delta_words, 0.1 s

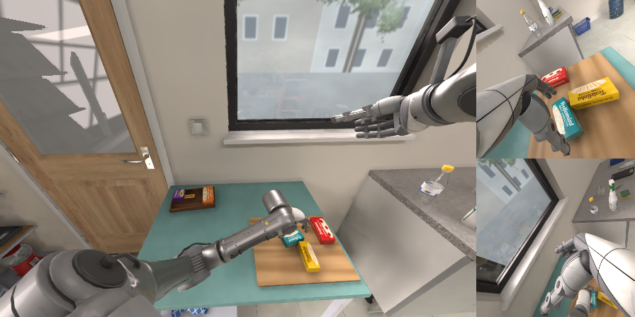R 280 128 387, -53 43 73, 84 34 41, 104, tips 9 -10 133, 25 112 135, 7 113 135, -11 113 131. L 236 627 414, 0 100 0, -94 0 -35, 103, tips 9 8 133, 26 -111 135, 7 -111 135, -11 -44 71. Base. Camera 692, 0 52 85, 100 0 0

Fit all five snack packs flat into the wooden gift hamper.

R right 0 tipaway 0 L down 14 tipaway 0 close 7t500496500i500506500m500504500r500500500 B500500500
